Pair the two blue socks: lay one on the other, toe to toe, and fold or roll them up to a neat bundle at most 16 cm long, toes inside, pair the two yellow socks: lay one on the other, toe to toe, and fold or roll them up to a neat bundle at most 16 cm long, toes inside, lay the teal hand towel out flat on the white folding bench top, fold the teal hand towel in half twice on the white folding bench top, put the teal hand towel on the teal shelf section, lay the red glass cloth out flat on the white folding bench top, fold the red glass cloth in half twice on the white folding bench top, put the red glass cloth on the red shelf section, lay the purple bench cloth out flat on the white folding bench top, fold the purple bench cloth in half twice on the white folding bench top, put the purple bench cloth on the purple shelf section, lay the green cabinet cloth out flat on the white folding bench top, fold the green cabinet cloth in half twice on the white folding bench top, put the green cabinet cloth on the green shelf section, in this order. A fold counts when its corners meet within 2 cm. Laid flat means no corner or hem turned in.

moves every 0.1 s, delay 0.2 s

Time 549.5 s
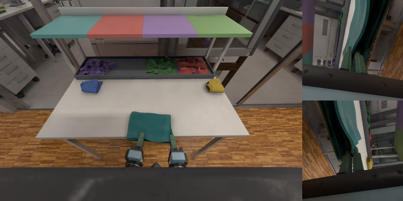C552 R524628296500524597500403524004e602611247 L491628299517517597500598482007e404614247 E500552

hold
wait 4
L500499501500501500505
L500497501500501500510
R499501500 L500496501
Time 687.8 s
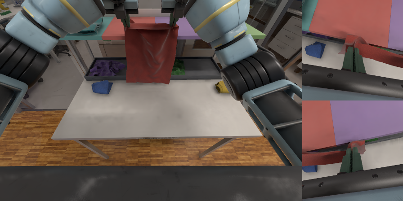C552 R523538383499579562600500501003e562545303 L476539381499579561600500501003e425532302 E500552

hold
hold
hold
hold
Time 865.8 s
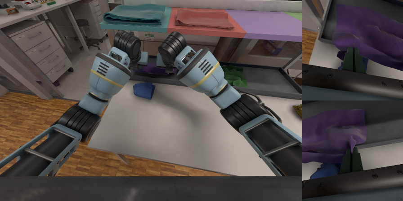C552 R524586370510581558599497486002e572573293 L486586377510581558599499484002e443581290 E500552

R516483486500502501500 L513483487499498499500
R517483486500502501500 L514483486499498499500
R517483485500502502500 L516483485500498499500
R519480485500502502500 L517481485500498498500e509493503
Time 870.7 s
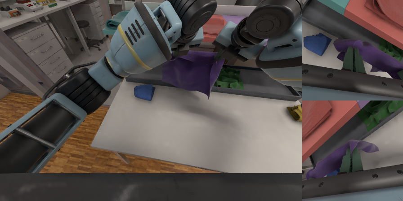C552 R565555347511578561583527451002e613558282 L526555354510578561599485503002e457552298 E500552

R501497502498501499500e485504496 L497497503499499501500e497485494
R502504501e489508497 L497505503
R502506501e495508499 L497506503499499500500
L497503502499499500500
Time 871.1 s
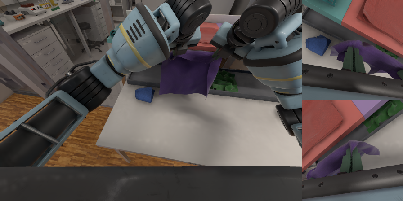C552 R565558352511579561583527451002e607567286 L526558359511578561599484503002e457553301 E500551

hold
hold
hold
hold
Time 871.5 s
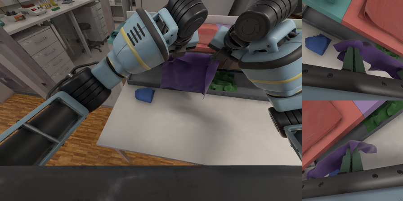C552 R565560352511579560583527450002e605570286 L526560359511579560599484503002e457554301 E500552

B499499499
B497495497
R502500500500501500500 B493490494
B489484491
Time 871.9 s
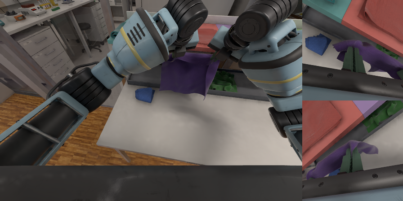C552 R565560352511579560583527450002e605570286 L526560359511579560599484503002e457554300 E500552

B485478488
B481473485
B479469482
B477467481
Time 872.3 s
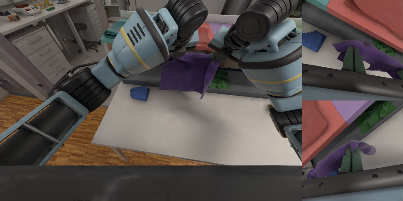C552 R565560352511579560583527450002e606570286 L526560359511579560599484503002e457553300 E500552

B476466480
B475465480
B476466480
B477467481
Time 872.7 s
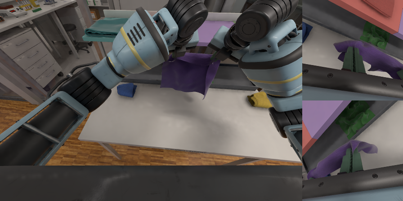C552 R565560352511579560582527450002e605570286 L526560359511579560599484503002e457553300 E500552

B479470483
B482473485
B485478487
B489484490
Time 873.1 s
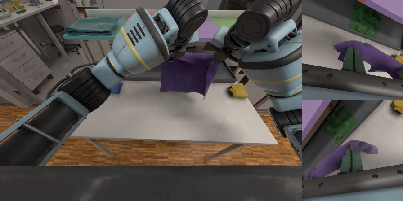C552 R565560352510579561582527450002e605570287 L526560359511579560599484503002e456553301 E500552

B493489494
hold
hold
hold
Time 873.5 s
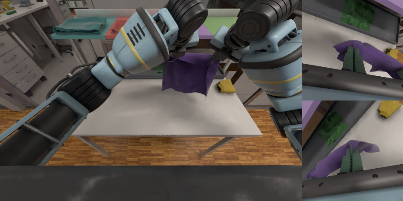C552 R565560352510579561582527450002e605570287 L526560359511579560599484503002e456553301 E500552

hold
hold
hold
hold
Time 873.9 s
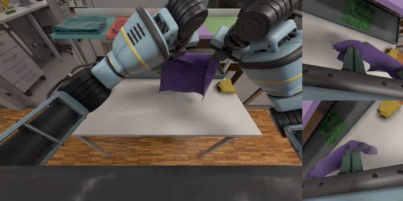C552 R565560352511579560583527450002e606570286 L526560359511579560599484503002e457553300 E500552

hold
R500500500500500500500 L500500500500500500500
hold
hold
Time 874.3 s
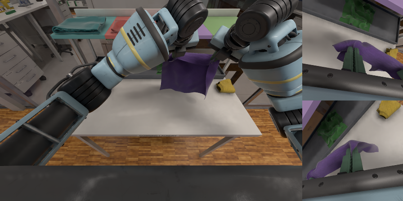C552 R565560352511579561583527450002e605570286 L526560359511579560599484503002e457553301 E500552

hold
hold
hold
hold
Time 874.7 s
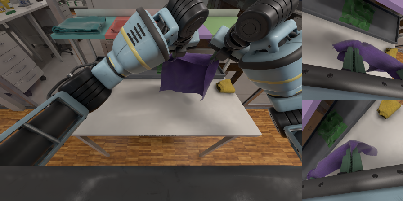C552 R565560352510579561583527451002e605570286 L526560359511579560599484503002e457553301 E500552

hold
hold
hold
hold
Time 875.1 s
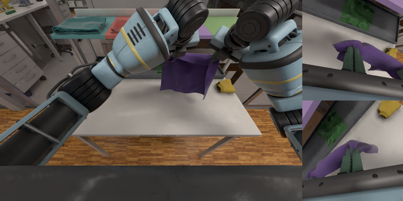C552 R565560352510579561583527451002e605570286 L526560359511579560599484503002e457553301 E500552

hold
hold
hold
hold
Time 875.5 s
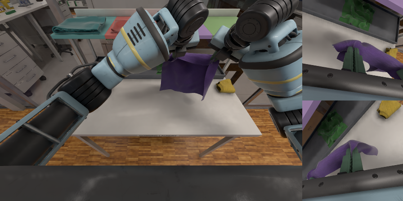C552 R565560352510579561583527451002e605570286 L526560359511579560599484503002e457554301 E500552

hold
hold
R499500502499499499500 L497499502
R497500505499497498500e503492502 L496498504499499500500
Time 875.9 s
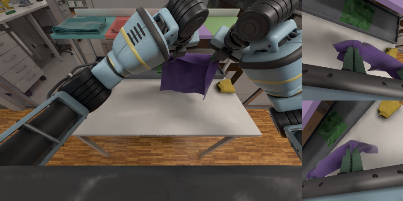C552 R565560352510579561583527451002e605570286 L526560359511579560599484503002e457554301 E500552

R494500509498494496500e505485502 L493497508498498500500
R493501512497491494500e504482504 L492495510498498499500
R490500516497489493500e501479506 L490493512498497499500
R488502518496487492500e498479507 L488494513497496499500
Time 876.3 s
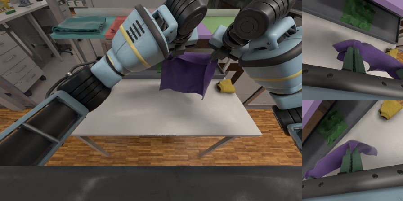C552 R564560354510580560586524454002e606566287 L525559360511580559599484504002e457552301 E500552

R487500521496486491500e494477509 L488490515497496499500
R486501522495485491500e489481510 L487491516497497499500
R486501522495484491500 L487492516496497498500
R486500522495484491500 L487490516496496498500
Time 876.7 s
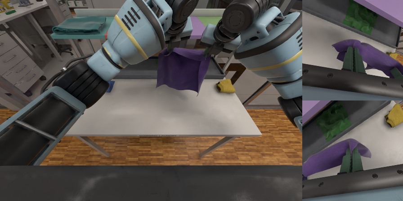C552 R559560362509582557595511470002e605557290 L520556366510582556598482509002e457548301 E500552

R486501521496485491500 L488491514497496499500
R487500520497485491500 L489490513498497499500
R489500518497487492500 L491492512498497499500
R490501515497490493500 L492494510498497499500
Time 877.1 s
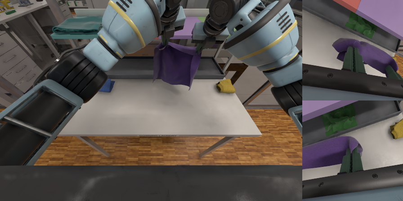C552 R553561371507585552600497492002e598552295 L515552373509585552597481515002e457542301 E500552

R493501510498493495500 L494496507498498500500
R495501506499495497500 L496497504499499500500
L498498502
R500500501
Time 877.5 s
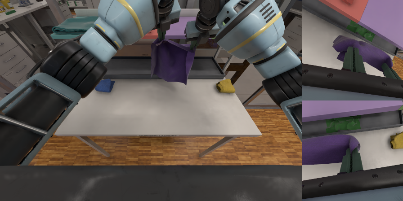C552 R549561377507586550599487507002e591548298 L512550377508587549596480519002e459537300 E500552

hold
hold
hold
hold
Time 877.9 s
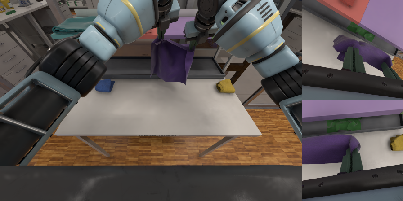C552 R549561378507586550599486509002e591548298 L511549377508587549596480519002e459537300 E500552

hold
hold
hold
hold
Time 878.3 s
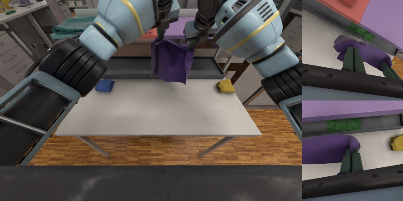C552 R549561378507586550599487509002e591548298 L511549377508587549596480519002e459537300 E500552

hold
R500500500500501501500 L499502500
R500500499499503502500 L499506499500500501500
R500501498499505503500 L498510499500501502500
R500500498500507505500 L498513498500501503500
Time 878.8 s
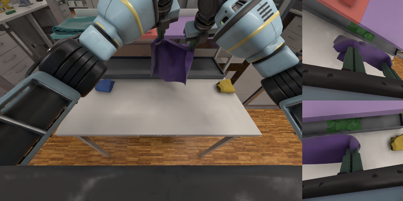C552 R549561378507586550599487509002e591548298 L511550377508587549596480519002e459537301 E500552

R501500498500508506500 L498515498499501503500
R501500498500507505500 L499514498499502502500
R500501499500506504500 L499511498500501502500
R500501499500504503500 L499508499
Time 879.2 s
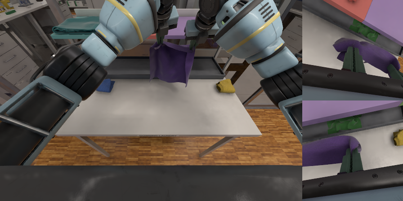C552 R549561377506587549600494499002e591549298 L510555377506587548597484518002e458541301 E500552

R500500499500502502500 L499504499500500501500
hold
L500500500
hold
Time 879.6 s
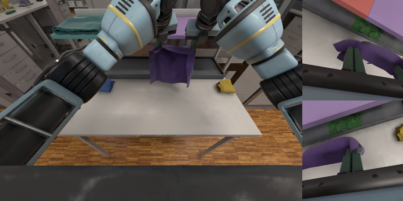C552 R549561377505587548600499493002e591550298 L510558376504587548598486517002e457544301 E500552

hold
hold
hold
hold
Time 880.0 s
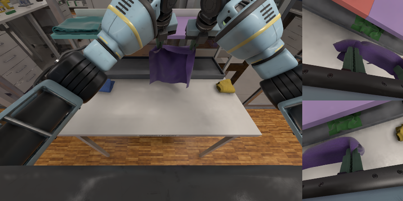C552 R549561377504587548600499493002e591550298 L510559376504588548598486517002e457543301 E500552

R499503500 L500502500
R499507500 L499504500
R498512499500501500500 L498508499499501500500
R497515499 L497510499
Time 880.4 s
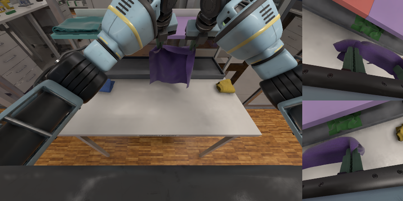C552 R549562377504587548600499493002e591550298 L510559376504588548598486517002e457544301 E500552

R496517499 L497511498
R495517498 L496512498
R490515496 L490512496
R482514493 L482511494
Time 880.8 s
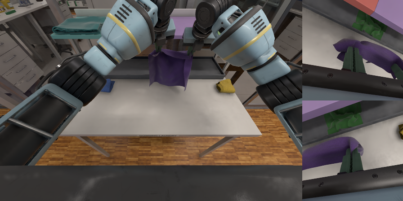C552 R548569376505587548600499492002e591554298 L509563376505588547598486516002e455547302 E500552

R474513491e491506502 L474511491
R470514488500500501500e490506502 L470512488e467519501
R474513486 L474513485500500501500
R481512484 L481513484
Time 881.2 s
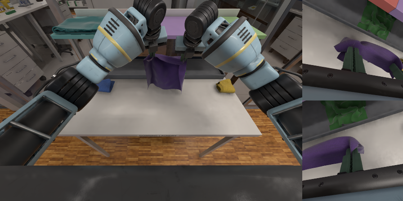C552 R539575373505587548600499492002e589557298 L500568372505588548598486516002e447555302 E500552

R491511483499499502500 L491515483499499502500
R498511482 L497515482498499502500
R502510482498500502500 L500515481498499502500
R501510481 L501515481
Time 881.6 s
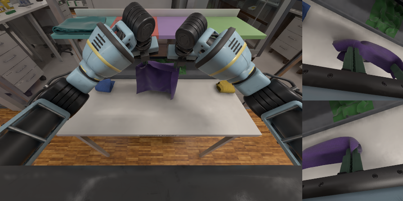C552 R532580366502588548600501493002e587561297 L493574365503588547598488516002e436563301 E500552

R503509481499500501500 L502515482499500501500
R504509482 L504515483
R507508483 L506514483
R508508484 L507514484
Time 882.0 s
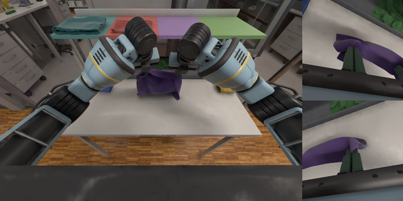C552 R533584358501588547600503493002e592566295 L494581357501589546598490517002e434569299 E500552

R507507488 L507510488
R505505492 L505507492
L503504496
hold
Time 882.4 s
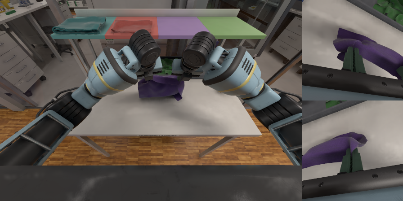C552 R536587352501588547600503493002e596569292 L497586352501589546598490517002e434574298 E500552

L500500500
hold
hold
hold
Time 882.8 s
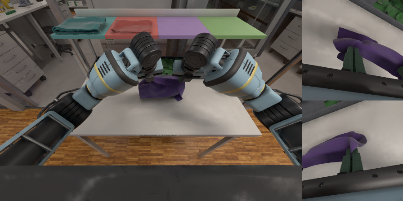C552 R536587351501588547600503493002e597570291 L497586351501589546598490517002e435575297 E500552

hold
hold
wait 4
R500496501500498499500 L500497501e497493503
R501491502500496498500 L500492502e496487505
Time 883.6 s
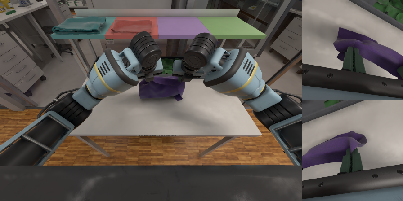C552 R536587351501588547600503493002e597570291 L497586351501589546598490517002e435575297 E500552

R501485504500493497500 L499486505e496481507
R500481506500491496500 L500483507500499500500e497477508
R500478508500489494500 L500479509e498473508
R500477509501488493500 L500478509e498472507
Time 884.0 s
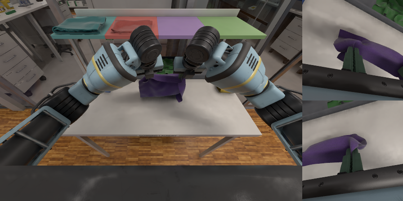C552 R536583353500588547600499501002e597567292 L497582352501589546598490517002e433570299 E500552

R500478509501487493500 L500479509e498474506
R501481510500487494500 L500483509e500480504
R501484511500487494500 L499485511501500500500
R500486512501487493500 L500486513
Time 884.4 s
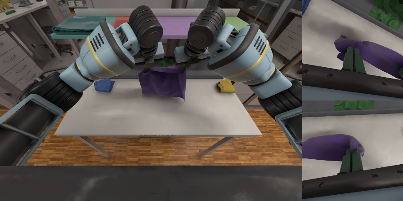C552 R536573356500588547598490519002e596560295 L497573356501589546598490518002e433558302 E500552

R500488515501486492500 L500489516
R500488517501485491500 L500488518
R501489518500484491500 L499488519
R500490519500483491500 L500489519
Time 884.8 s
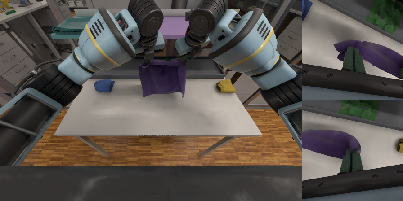C552 R536567362500588548590479538002e594554296 L497568362501589546598490517002e435553303 E500552

R501490519501484491500 L499491519501499501500
R502491518501485491500 L499491518502499501500
R502493516501487492500 L498492516
R501494514501489493500 L497494514
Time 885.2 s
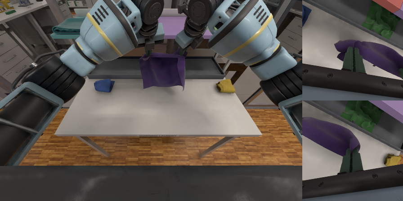C552 R536563370500588548575469558002e590548298 L498563370501588547598490517002e439547303 E500552

R502496510501493495500 L498496511
R502498506500495496500 L498497507
R502500503
L497500502
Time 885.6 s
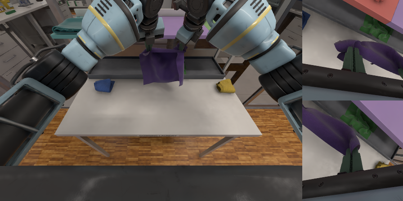C552 R536561375500587549563462568002e587544300 L498561375501588547598490517002e443544303 E500552

hold
hold
R503500500 L498500500
hold
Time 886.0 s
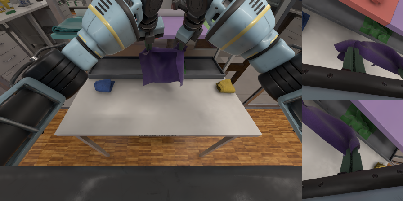C552 R536560376500587549562462569002e587544300 L498561376501588548598489517002e443543303 E500552

hold
hold
hold
hold
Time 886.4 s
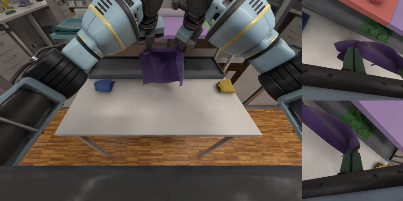C552 R536560376500587549562462569002e587544300 L498561376501588548598490517002e443543303 E500552

hold
hold
hold
hold
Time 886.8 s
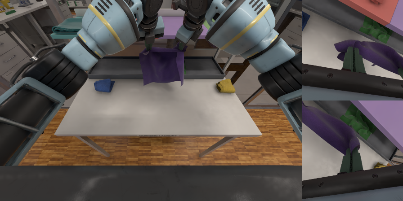C552 R536560376500587549562462569002e587544300 L498561376501588548598490517002e443543303 E500552

hold
hold
hold
hold
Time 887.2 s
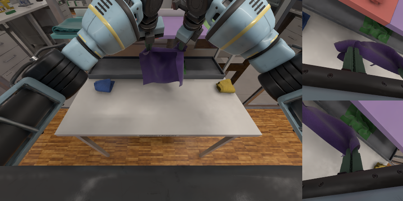C552 R536560376500587549562462569002e587544300 L498561376501588548598490517002e443543303 E500552

hold
hold
hold
hold
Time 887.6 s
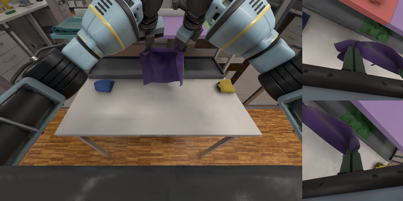C552 R536560376500587549562462569002e587544300 L498561376501588548598490517002e443543303 E500552

hold
R503502499500503501500 L498502499
R503504497500505502500e504500499 L498503498
R503506496500508503500 L498506497500500501500
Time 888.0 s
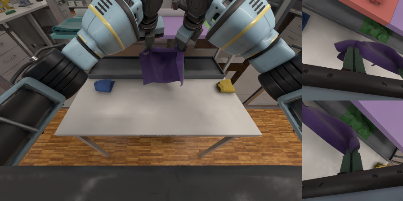C552 R536560376500587549562462569002e587544300 L498561376501588548598489517002e443543303 E500552

R503507494500511505500 L497508496
R502511492499514507500 L497511494500500501500
R502512491499516508500 L498511493
R503513491500517508500 L498512491500500501500
